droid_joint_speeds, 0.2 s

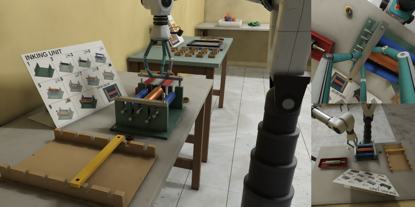R joints 104 58 -109 112 -88 79 146, 446 -223 156, 0 0 -100, 8 100 0, 39, tips 0 -10 197, 29 17 201, -29 17 201. Torso joints 368. Camera 179 836 457, 24 -90 -37, -97 -26 0

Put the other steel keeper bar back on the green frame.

[-0.04, 0.01, -0.01, 0.01, -0.03, -0.03, 0.01, 0.86, 0.000, 0.000, 0.000, 0.000, 0.000, 0.000, 0.000, 0.000, 0.000, 0.000]
